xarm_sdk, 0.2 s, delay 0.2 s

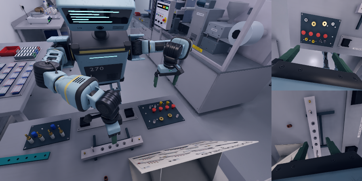R 610 -32 120, 0 0 -100, -99 -10 0, 60. L 418 318 212, -1 0 -100, -8 -100 0, 110. Base. Camera 947 -57 657, -73 27 -63, 30 95 6
right.set_servo_cartesian([610.1, -31.9, 119.8, 179.9, -0.1, -84.2])
right.set_gripper_position(460)
left.set_servo_cartesian([418.1, 318.1, 211.5, 180.0, 0.5, -4.6])
left.set_gripper_position(850)
base.move(0.0, 0.0, 0.0)

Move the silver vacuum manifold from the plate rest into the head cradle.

right.set_servo_cartesian([623.6, -32.7, 107.9, 180.6, -0.1, -90.2])
left.set_servo_cartesian([418.0, 318.0, 211.4, 179.9, 0.5, -4.6])
